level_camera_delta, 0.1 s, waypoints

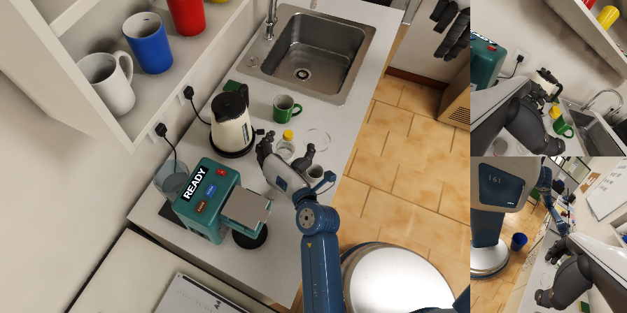R 530 543 616, 1 100 2, -58 3 -81, 78, tips 21 17 176, 33 116 178, 9 117 178, -14 58 94, -31 55 85. L 129 778 463, 32 36 88, 94 0 -34, 103, tips 21 -4 177, 30 -129 178, 6 -129 178, -18 -129 173, -39 -129 154. Camera 979, -5 88 47, 100 5 0

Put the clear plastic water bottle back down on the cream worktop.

R500500500500500500501t500502500i500499500m500500500r500500500l500500498 L498457504500500500512t500505500i500495500m500495500r500494500l499494498
